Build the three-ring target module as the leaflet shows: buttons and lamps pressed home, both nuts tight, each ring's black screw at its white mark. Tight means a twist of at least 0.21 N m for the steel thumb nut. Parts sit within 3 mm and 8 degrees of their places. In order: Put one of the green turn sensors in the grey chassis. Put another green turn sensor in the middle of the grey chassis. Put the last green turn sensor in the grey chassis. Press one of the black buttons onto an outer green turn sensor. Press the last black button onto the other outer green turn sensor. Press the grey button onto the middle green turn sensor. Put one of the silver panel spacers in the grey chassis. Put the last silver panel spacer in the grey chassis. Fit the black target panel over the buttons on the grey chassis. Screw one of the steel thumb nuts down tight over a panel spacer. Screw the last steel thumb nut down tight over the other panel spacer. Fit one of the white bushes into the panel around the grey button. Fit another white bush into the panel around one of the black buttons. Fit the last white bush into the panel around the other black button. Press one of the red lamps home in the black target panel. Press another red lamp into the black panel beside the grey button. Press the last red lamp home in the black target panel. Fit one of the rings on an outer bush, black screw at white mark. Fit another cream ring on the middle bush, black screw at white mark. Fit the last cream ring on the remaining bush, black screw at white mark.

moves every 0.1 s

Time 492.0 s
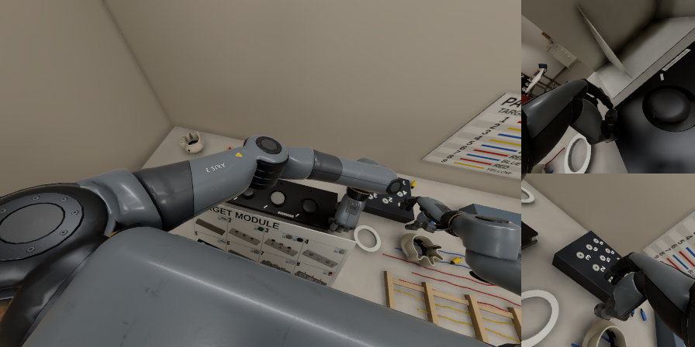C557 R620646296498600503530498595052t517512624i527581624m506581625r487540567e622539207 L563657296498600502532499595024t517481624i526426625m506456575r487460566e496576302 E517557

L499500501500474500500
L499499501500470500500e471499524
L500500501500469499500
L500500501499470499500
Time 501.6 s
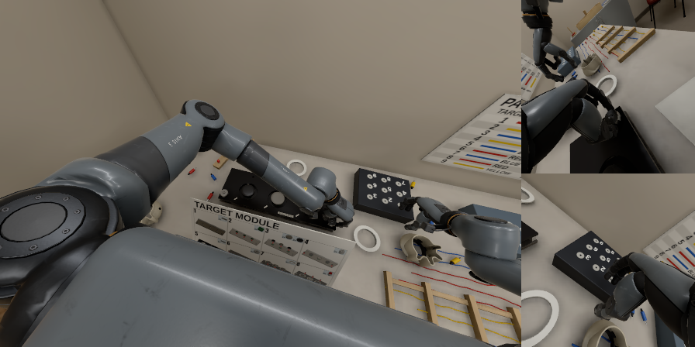C557 R620647296498600503530498595052t517512624i527581624m506581625r487540567e622539207 L562658297498600498406499533014t516476623i525435625m506456570r487460562e463571323 E517557

L500500500500511500500t503479495i498521492m500500497r500500497
L500500500500514500500t504476493i498524490m500500497
L500500501500515500500t504480494i498521492m500500497r500499498
L500500501500515500500t505476493i498524490m500500497r500499498
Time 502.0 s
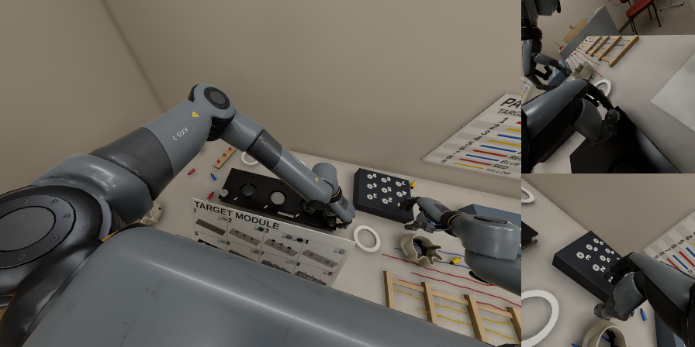C557 R620647296498600503530498595052t517512624i527581624m506581625r487540567e622539207 L563658298498600498414499551013t515475623i525435625m506456566r487460559e470563324 E517557

L500500500501515500500t505473491i498528488m500499498
L500500500500516500500t505469489i498531485m500499498r500499499
L500500500500516501500t505466487i497533483
L500500500500516500500r500498499
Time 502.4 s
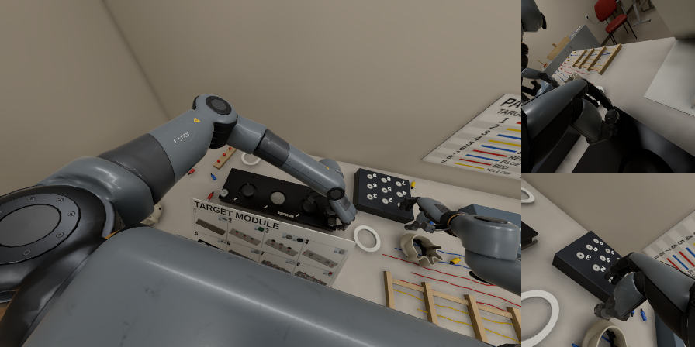C557 R620647296498600503530498595052t517512624i527581624m506581625r487540567e622539207 L563658297498600499428499569013t515474623i525435625m506455563r487458557e471568322 E517557

L500500501500516500500t507467487e507509495
L500500501500515500500
L501500501500515500500
L500500501500516500500
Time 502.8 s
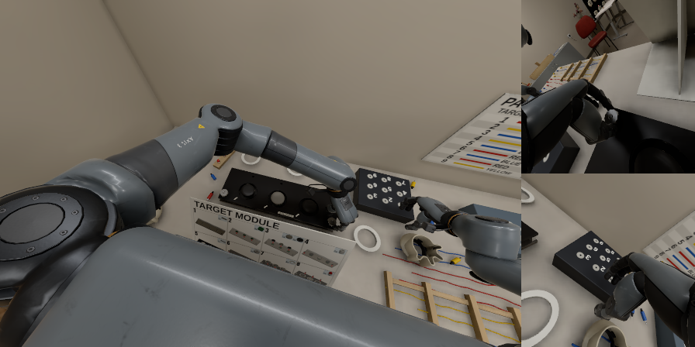C557 R620646296498600503530498595052t517512624i527581624m506581625r487540567e622539207 L563658297498600499446500584013t515474623i525435625m506455563r486457556e474572320 E517557

L500500501500516500500
L500500500500515501500
L500500500501515501500
L500500500501515500500
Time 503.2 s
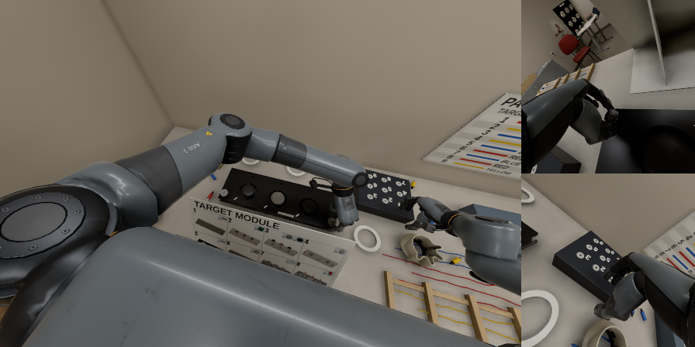C557 R620646296498600503530498595052t517512624i527581624m506581625r487540567e622539207 L563658297497600500467499595013t515474623i525435625m506455563r486457556e479574316 E517557

L500500500500515500500e515500491
L500500500500516500500
L500500500500516500500
L500500501500515500500
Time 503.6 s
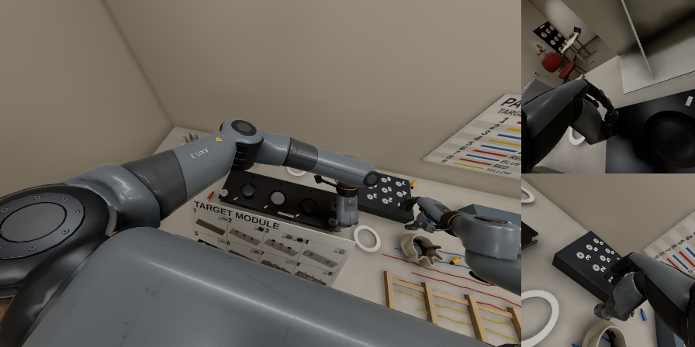C557 R620646296498600503530498595052t517512624i527581624m506581625r487540567e622539207 L563658296498600500491500600013t515474623i525435625m506455563r486457556e486575312 E517557

L500500501501515500500
L500500501501516500500t508467487i497534483
L500500501501516501500
L500500501501515501500
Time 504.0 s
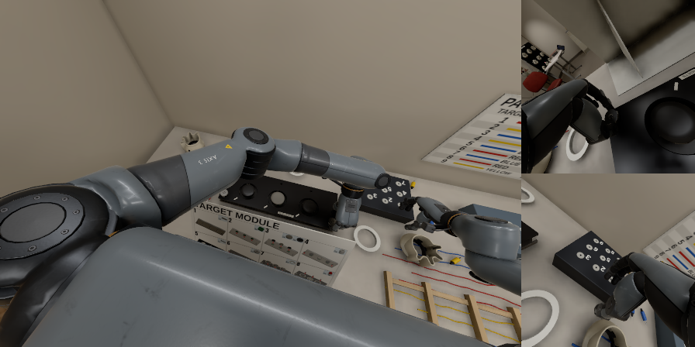C557 R620646296498600503530498595052t517512624i527581624m506581625r487540567e622539207 L563658296498600501514500599013t516474623i525435625m506455563r486457556e492576307 E517557

L500500501500515500500
L499500502500515500500
L499500502501513500500
L499500501501510500500
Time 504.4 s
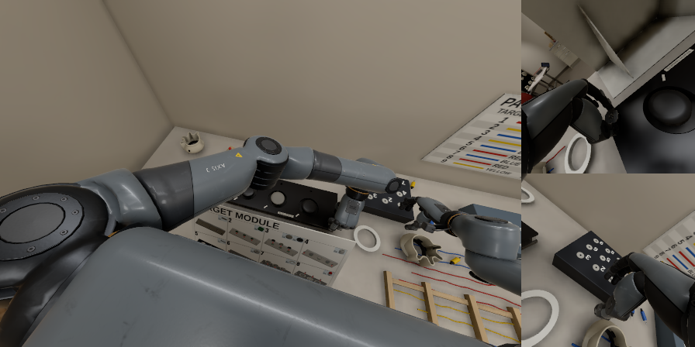C557 R620646296498600503530498595052t517512624i527581624m506581625r487540567e622539207 L563658296498600501535500594013t517474623i525435625m506455563r486457556e498576301 E517557

hold
hold
Lt504473491i498528487
Lt501489498i499511497
Lt500501500i500499500
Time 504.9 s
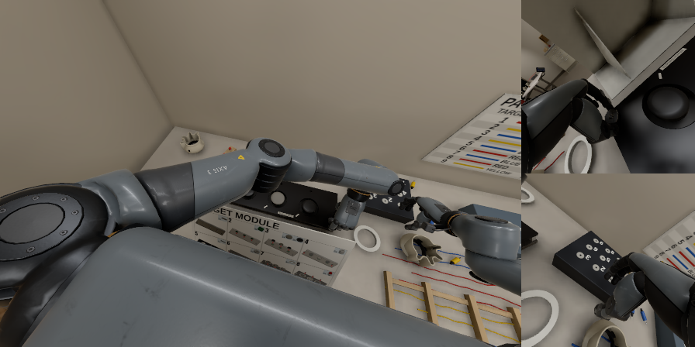C557 R620646296498600503530498595052t517512624i527581624m506581625r487540567e622539207 L563658296498600501539500592014t517475623i525434625m506455563r486457556e499576300 E517557

Lt500501500i500499500
Lt500502500i500499500
L499500501500501500500t500502500i500499500
Lt500505500i500496500m500500501r500501501
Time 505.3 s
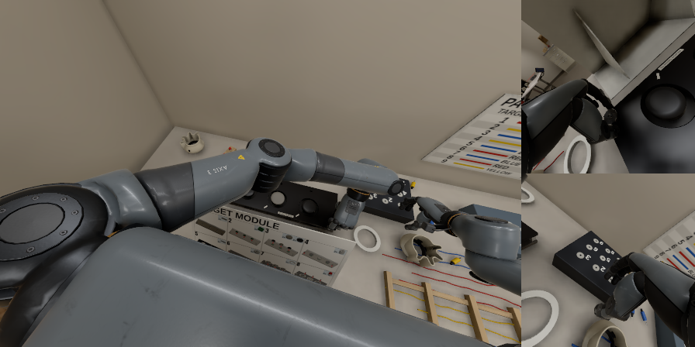C557 R620646296498600503530498595052t517512624i527581624m506581625r487540567e622539207 L563658296498600502539499592017t517477623i525432625m506455563r486457556e499576300 E517557

Lt500505500i501495500m500501505r500501505
Lm500502507
Lt500501500m500502508r500501505
L500500500500499500500m500500506r500501505
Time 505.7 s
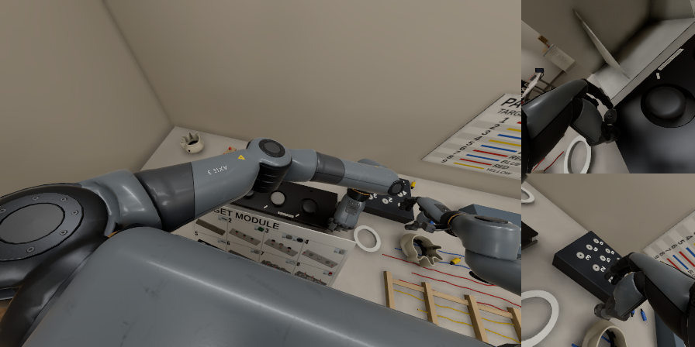C557 R620646296498600503530498595052t517512624i527581624m506581625r487540567e622539207 L563658296498600502540499592023t517481623i526427625m506457571r487458562e499576300 E517557

L500500501500493500500m500499505r500501505
L500500501501486500500r500501504
L500500502501478500500
L500500502500472500500
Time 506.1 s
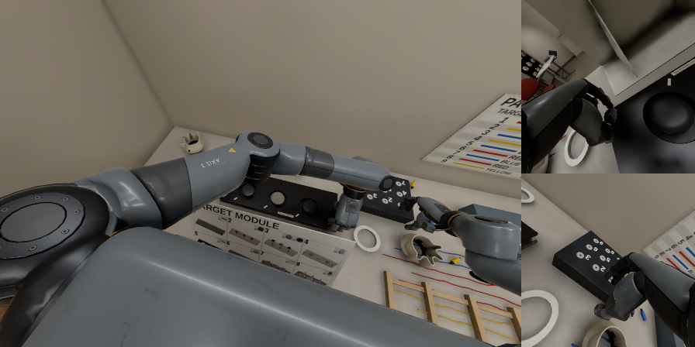C557 R620647296498600503530498595052t517512624i527581624m506581625r487540567e622539207 L563658297497600502515498599023t517481623i526427625m506456575r487460566e493576305 E517557

L500499502499470500500
L500500501499469500500
L500500501500469499500
L499500501500469499500
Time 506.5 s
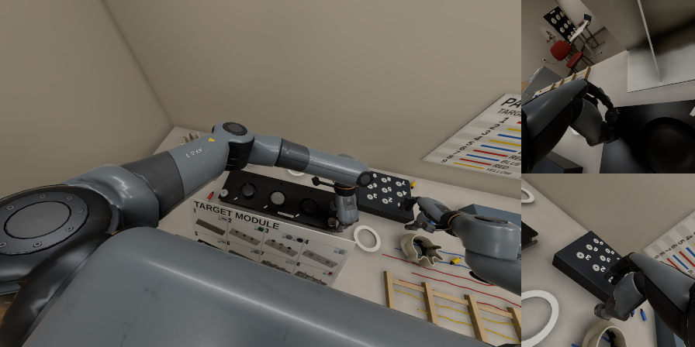C557 R620646296498600503530498595052t517512624i527581624m506581625r487540567e622539207 L563658297497600501468498595023t517481623i526427625m506456575r487460566e480578314 E517557

L499500501500469500500e471495516
L499500501500470500500
L499500501500470499500
L499500501500470499500
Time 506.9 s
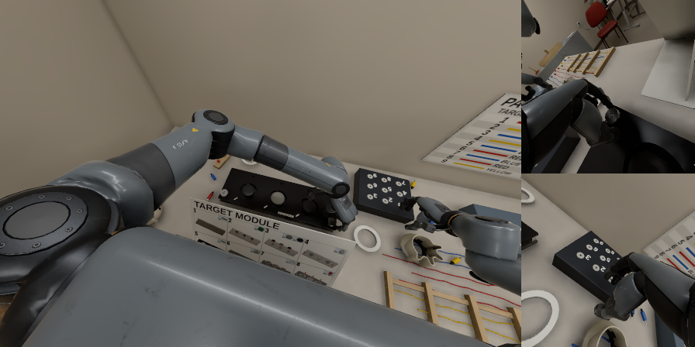C557 R620646296498600503530498595052t517512624i527581624m506581625r487540567e622539207 L563658298497600499428498570023t517481623i526427625m506456575r487460566e469575320 E517557

L499500501500475500500e488486508
L499500500499481500500
L500500500499489499500
hold
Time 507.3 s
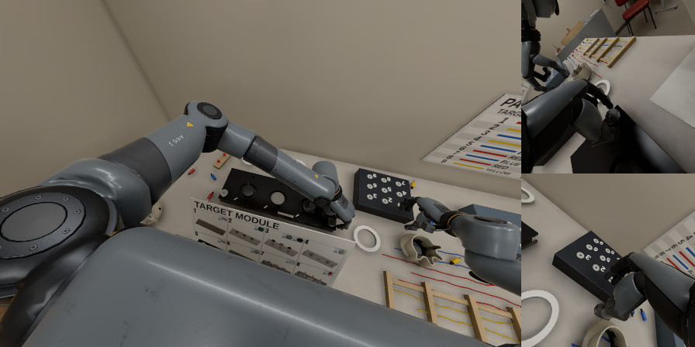C557 R620647296498600503530498595052t517512624i527581624m506581625r487540567e622539207 L562658298498600498414499551023t517481623i526427625m506456575r487460566e465571323 E517557

L500500500
hold
Lt500498500i500503500
Lt500496500i500505500
Lt500496500i500505500
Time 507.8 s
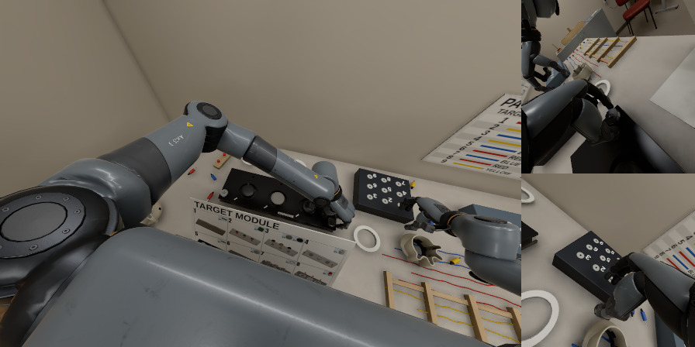C557 R620647296498600503530498595052t517512624i527581624m506581625r487540567e622539207 L562658298498600498414499551019t517479623i526430625m506456575r487460566e465572323 E517557

Lt500496500i500506500
Lt500497501i500506500
Lt500497501i500501500
Lt500497499i500507498
Lt501482495i498520493m500500498r500500498
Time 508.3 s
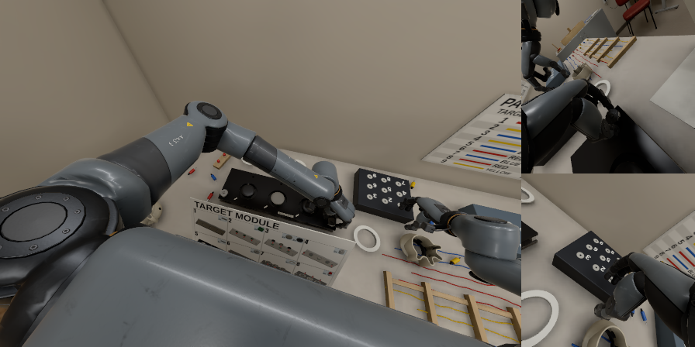C557 R620647296498600503530498595052t517512624i527581624m506581625r487540567e622539207 L562658298498600498414499551015t517476624i525433625m506456575r487460566e465572323 E517557

Lt503470489i497532486m500500497r500500497
L499500499500501500500t504465486i497536482
L499500499501504500500t505465486i497536482m500500497r500500497
L500500499501507500500i497536482m500500497r500500497
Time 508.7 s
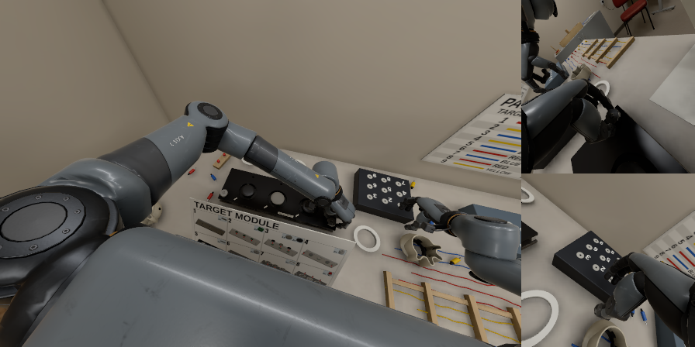C557 R620647296498600503530498595052t517512624i527581624m506581625r487540567e622539207 L563658298498600499416499554010t513472622i525435625m506456571r487459563e465572323 E517557

L499500499500508501500t509468487m500500497e507498499
L498500499500509501500m500500497r500500497
L498500499500510500500
L498500499500510500500m500500497r500499497
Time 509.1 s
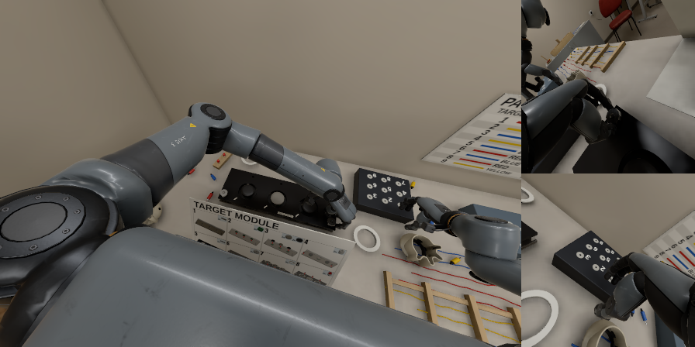C557 R620647296498600503530498595052t517512624i527581624m506581625r487540567e622539207 L563658298498600499424499565010t514472623i525435625m506456568r487459559e467572322 E517557

L497500498500509501500
L497500498500507501500t509467487m500500497r500499498
L497500499500505500500
L497500499500504500500
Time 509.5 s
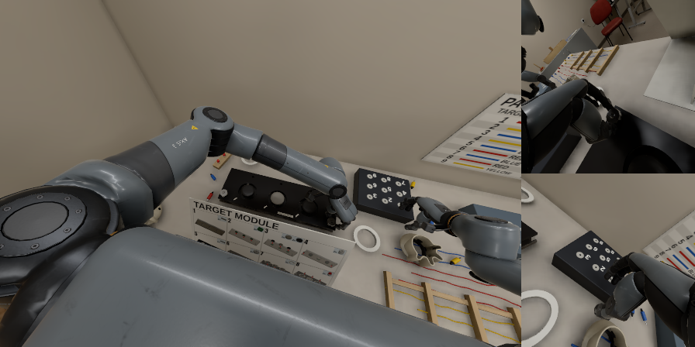C557 R620647296498600503530498595052t517512624i527581624m506581625r487540567e622539207 L563658298498600499429499571011t515472623i525435625m506456565r487458557e468573321 E517557

L497500498500504501500m500499499r500499499
L497500498500504501500
L497500498500504501500
L497500498500504500500
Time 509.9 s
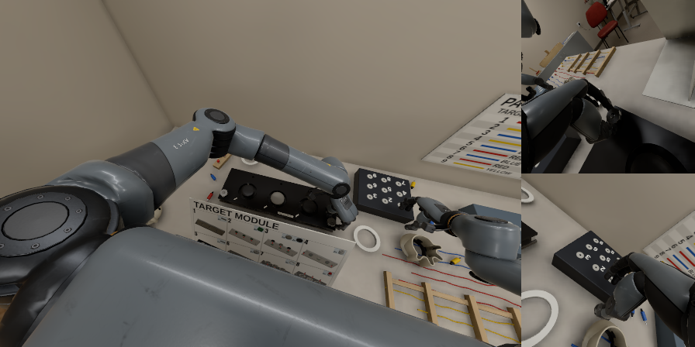C557 R620647296498600503530498595052t517512624i527581624m506581625r487540567e622539207 L563658298497600500433499574011t515473623i525435625m506455564r486457556e469574320 E517557

L497500499500504500500
L497500499500504501500
L497500499499503501500
L497500499499503500500
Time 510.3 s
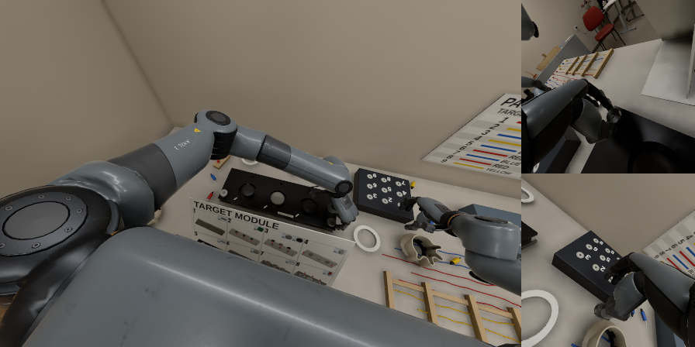C557 R620647296498600503530498595052t517512624i527581624m506581625r487540567e622539207 L563658298497600499436499577011t516473623i525435625m506455564r486457556e470575320 E517557

L496500499500504500500e503498500
L496500499500506500500
L497500499500509501500
L496500498500510501500
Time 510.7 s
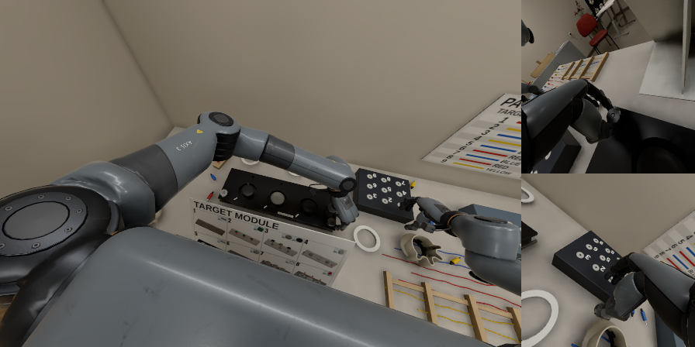C557 R620647296498600503530498595052t517512624i527581624m506581625r487540567e622539207 L563658298498600499442499582011t516473623i525435625m506455564r486457556e472575319 E517557

L496500498500510500500t508467486
L496500498500510500500
L496500498500510501500
L495500498500510501500
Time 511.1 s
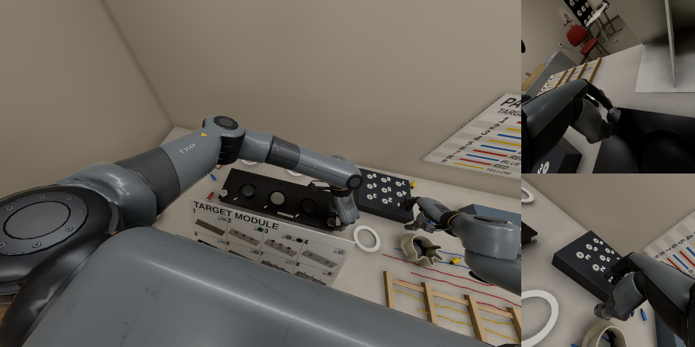C557 R620647296498600503530498595052t517512624i527581624m506581625r487540567e622539207 L563658297498600500456499590012t517473623i525435625m506455564r486457556e474576317 E517557

L495500498500510501500
L495500499500510501500
L495500499500510501500
L495500499500510501500
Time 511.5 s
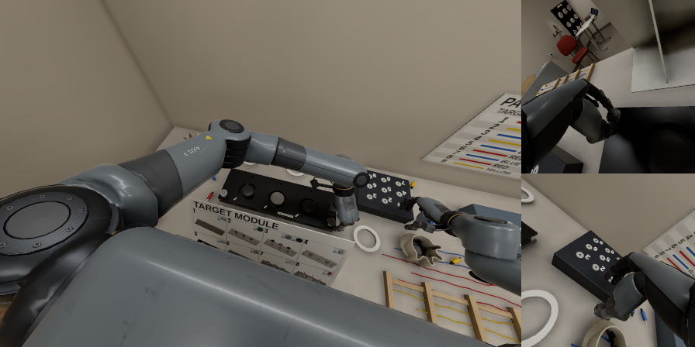C557 R620647296498600503530498595052t517512624i527581624m506581625r487540567e621539207 L563658297498600500468499595012t517473623i525435625m506455564r486457556e478577315 E517557

L495500499500510500500
L495500499500508500500
L495500499500505501500
L495500500500504501500
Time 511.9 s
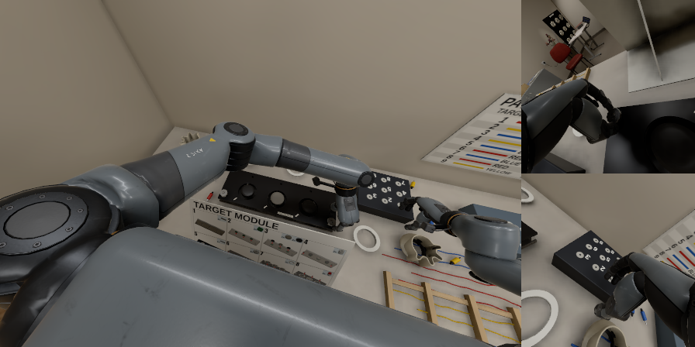C557 R620647296498600503530498595052t517512624i527581624m506581625r487540567e621539207 L564658297498600500476499597012t517473623i525435625m506455564r486457556e480577314 E517557

L495500500500504501500
L494500500500504501500
L494500500500504501500
L495501500500504501500
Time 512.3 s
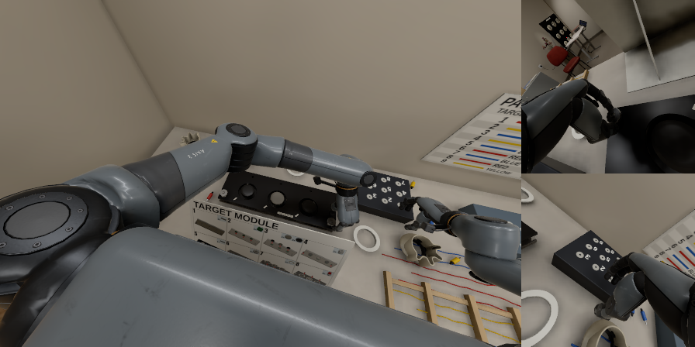C557 R620647296498600503530498595052t517512624i527581624m506581625r487540567e621539207 L564658297498600500481499598012t518473623i525435625m506455564r486457556e481578313 E517557

L495500500500505501500
L494500500500505500500
L495501500500504500500
L495500500500504501500
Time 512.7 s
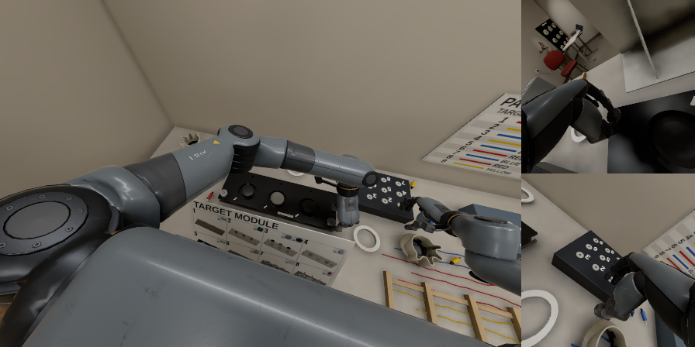C557 R620647296498600503530498595052t517512624i527581624m506581625r487540567e621539207 L564658297498600500486499599012t518473623i525435625m506455564r486457556e483578312 E517557

L495500500500504501500
L495501500500506501500e506497498
L495500500500509501500
L494500501500510501500
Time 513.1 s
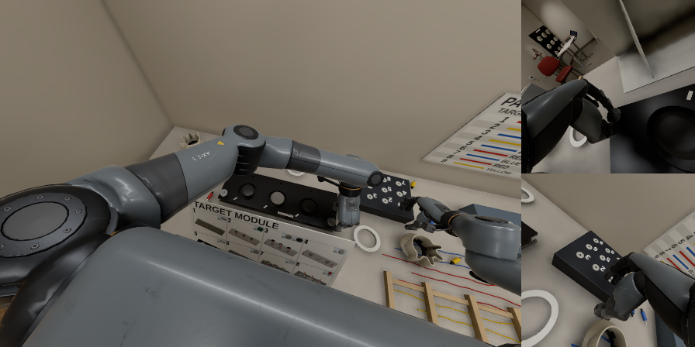C557 R620647296498600503530498595052t517512624i527581624m506581625r487540567e621539207 L564658296498600500495499600012t518473623i525435625m506455564r486457556e486577311 E517557

L494501501500510501500
L494500501501510500500
L494500501501510500500
L494500501500508501500
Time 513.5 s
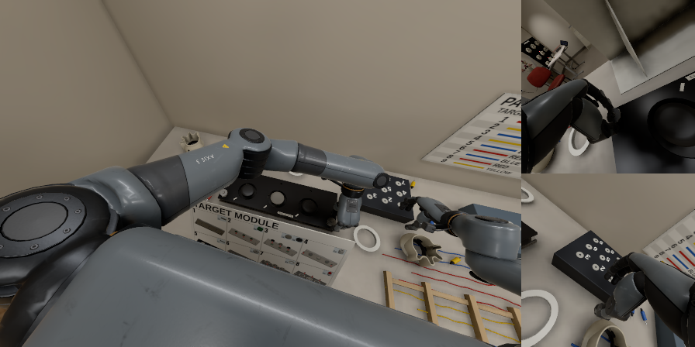C557 R620647296498600503530498595052t517512624i527581624m506581625r487540567e621539207 L564658296498600501507499600012t518474623i525435625m506455564r486457556e489577308 E517557

L494500502500506501500
L498499500500500500500
hold
hold
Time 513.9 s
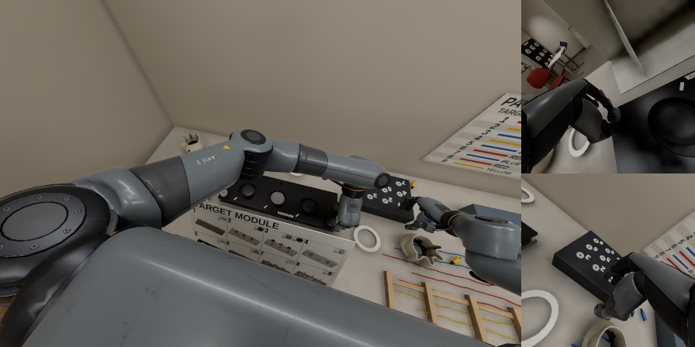C557 R620646296498600503530498595052t517512624i527581624m506581625r487540567e622539207 L564657296499600501507499600012t519474623i525435625m506455564r486457556e490577307 E517557

hold
hold
hold
L497500501500503501500t504466486
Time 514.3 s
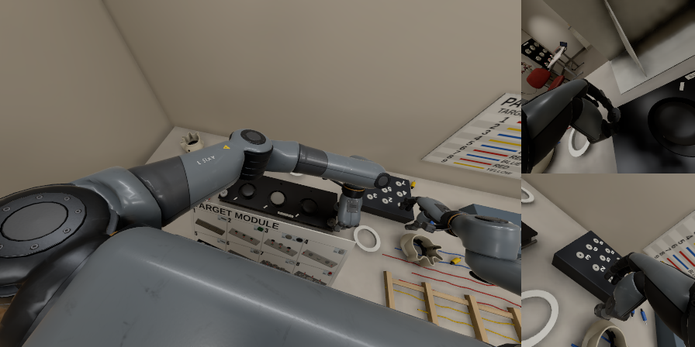C557 R620646296498600503530498595052t517512624i527581624m506581625r487540567e622539207 L564658296498600501508499600012t519473623i525435625m506455564r486457556e490577308 E517557

L497500501500504501500
L497500501501505501500
L497500501501505501500
L496500501500504501500
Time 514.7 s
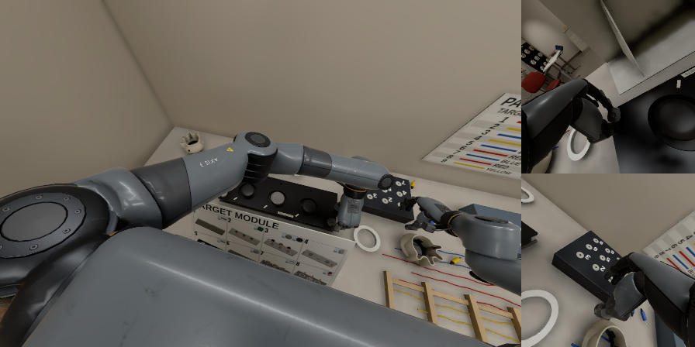C557 R620646296498600503530498595052t517512624i527581624m506581625r487540567e622539207 L564658296497600501513499599012t519474623i525435625m506455564r486457556e492577306 E517557

L496500501500503500500
L496500501500503500500
hold
L496500501500503501500
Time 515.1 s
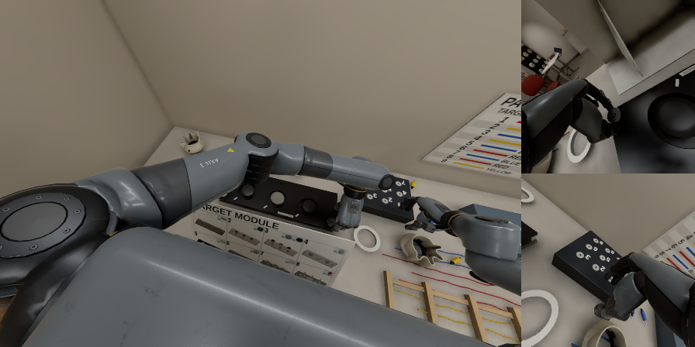C557 R620647296498600503530498595052t517512624i527581624m506581625r487540567e622539207 L564658296498600501515499599012t519474623i525435625m506455564r486457556e492577305 E517557

hold
L496500501501503500500
Lt502466485
L496499502500503500500
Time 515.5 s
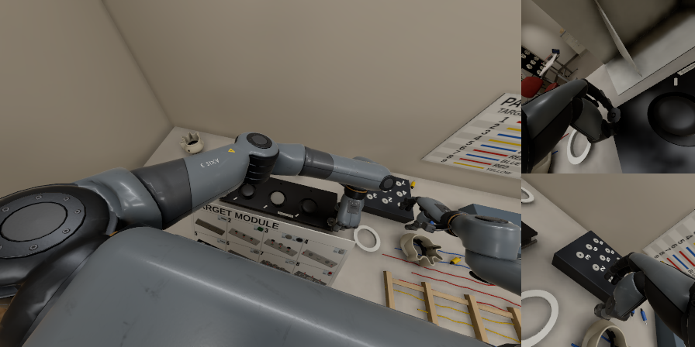C557 R620646296498600503530498595052t517512624i527581624m506581625r487540567e622539207 L564658296498600501518499598012t518473623i525435625m506455564r486457556e493577305 E517557

hold
L499500500500500500500
hold
hold
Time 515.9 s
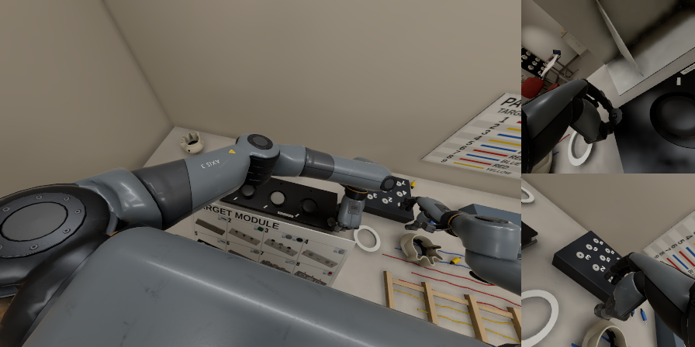C557 R620646296498600503530498595052t517512624i527581624m506581625r487540567e622539207 L565658294499600500518500598000t511461619i525442623m506455564r486457556e493577305 E517557

Lt511473489
Lt506487495i498526485
Lt504490497i498522488
Lt504489496i498523487
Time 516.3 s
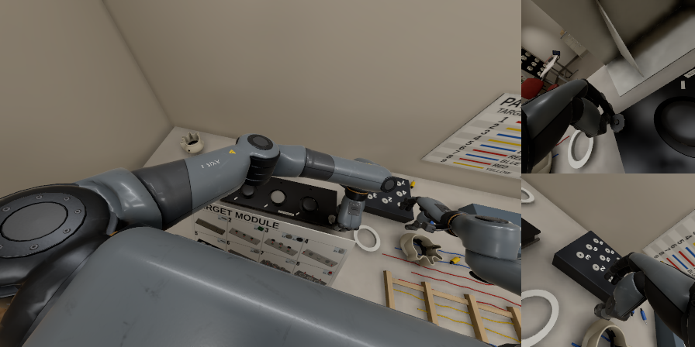C557 R620646296498600503530497595052t517512624i527581624m506581625r487540567e622539207 L565658294498600500518500598000t516449615i524451621m506455564r486457556e493577305 E517557

Lt504488495i498524486
Lt505488494i498525485
Lt505487493i498525484
Li498525484
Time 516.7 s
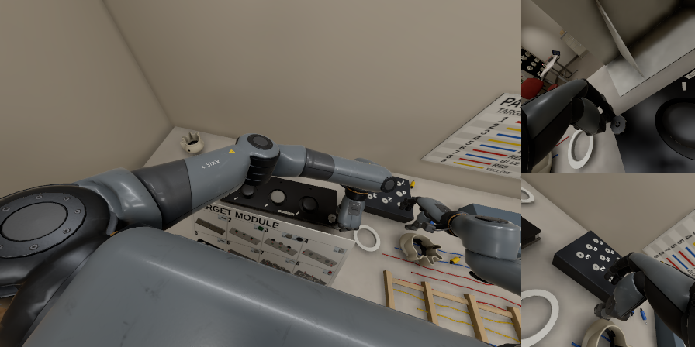C557 R620646297498600503530497595052t517512624i527581624m506581625r487540567e622539208 L565658295498600501518500598000t515447615i523454621m506455564r486457556e493577305 E517557

Lt505487493
hold
Li498522485
Lt506488494
Lt506489494i499520486
Lt503502501i499506496m500501503r500501503
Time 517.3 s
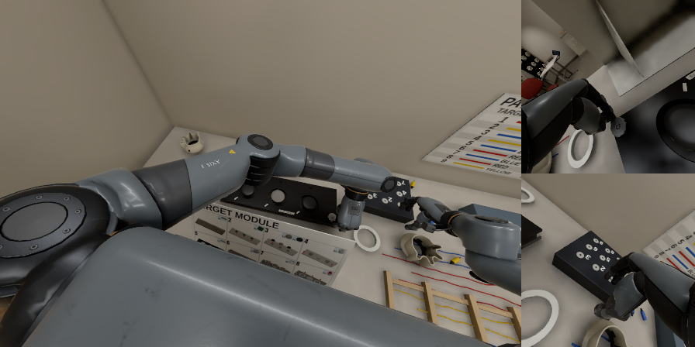C557 R620646296498600503530497595052t517512624i527581624m506581625r487540567e622539208 L565658295498600501518500598000t515446616i523457620m506455564r486457556e493577305 E517557

L498498506501499500500t502526507i502479504r500502506
L497496507501497501500t500539508i503465505m500503508r500501507
L497494506501495501500t501538507i503467505m500501508r500501506
L498490506501491500500t502536505i502475502m500500507r500501505
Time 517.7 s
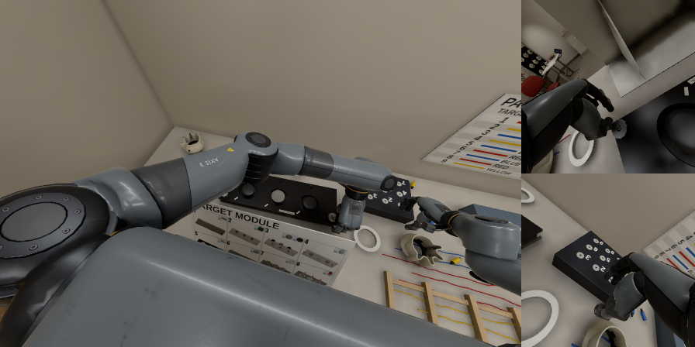C557 R620646296498600503530497595052t517512624i527581624m506581625r487540567e622539207 L565656294498600501515500599004t512463620i526428625m506457571r487459563e492577306 E517557

L496485510501487500500t506535503i501490500m500499504
L495480511501484501500t505532501
L496476507500482500500t502507500
L496477506499481500500t500495500e475487520
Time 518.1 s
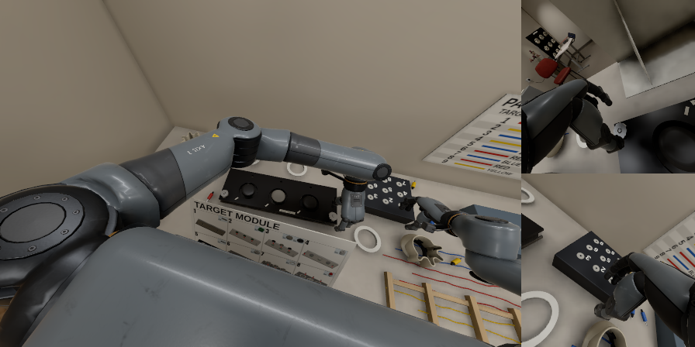C557 R620646296498600503530498595052t517512624i527581624m506581625r487540567e622539206 L563648297497600502492498600044t517498623i527418625m506456575r487460567e483573314 E517557

L497482506499482500500
R501500498 L498488508500482500500
L497492510500484500500t500498500
L497496507499491500500
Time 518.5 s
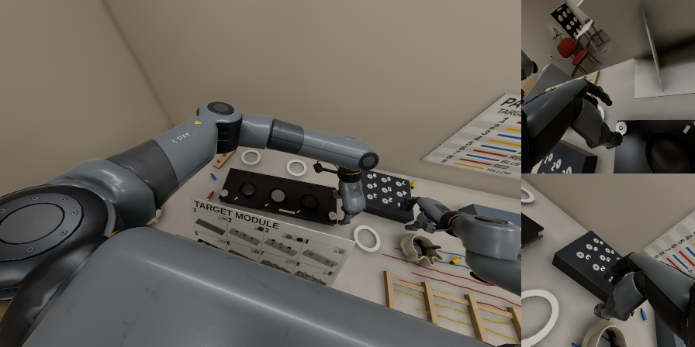C557 R620647296498600503530498595052t517512624i527581624m506581625r487540567e622539207 L562642301497600501468498595036t517490623i527418625m506456575r487460567e473569321 E517557

hold
hold
R500500500 L500500500500500500500
L500500500
